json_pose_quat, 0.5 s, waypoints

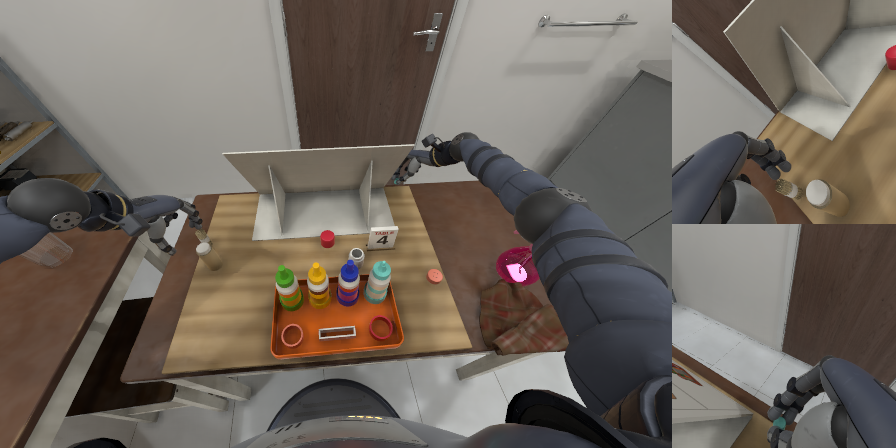R 737 -266 57, -9 47 -88, 98 19 0, 5, tips 15 36 124, 24 54 125, 6 57 125, -9 41 57, -21 40 52. L 480 301 150, 0 0 -100, -92 39 0, 60, tips 15 -9 125, 24 -84 126, 6 -84 126, -10 -40 66, -21 -39 59. Base. Camera 127 -6 585, 63 -6 -77, -9 -100 0
{"right": {"position": [0.737, -0.266, 0.057], "rotation": [0.190, -0.616, -0.748, -0.156], "gripper": 0.005, "thumb": [0.015, 0.036, 0.124], "index": [0.024, 0.054, 0.125], "middle": [0.006, 0.057, 0.125], "ring": [-0.009, 0.041, 0.057], "little": [-0.021, 0.040, 0.052]}, "left": {"position": [0.480, 0.301, 0.150], "rotation": [0.000, 0.553, -0.833, -0.002], "gripper": 0.060, "thumb": [0.015, -0.009, 0.125], "index": [0.024, -0.084, 0.126], "middle": [0.006, -0.084, 0.126], "ring": [-0.010, -0.040, 0.066], "little": [-0.021, -0.039, 0.059]}, "base": [0.000, 0.000, 0.000]}

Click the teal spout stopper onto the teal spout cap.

{"right": {"position": [0.644, -0.268, 0.103], "rotation": [0.197, -0.587, -0.770, -0.151], "gripper": 0.000, "thumb": [0.016, 0.043, 0.121], "index": [0.023, 0.049, 0.123], "middle": [0.006, 0.053, 0.124], "ring": [-0.010, 0.042, 0.056], "little": [-0.021, 0.041, 0.051]}, "left": {"position": [0.479, 0.301, 0.151]}}
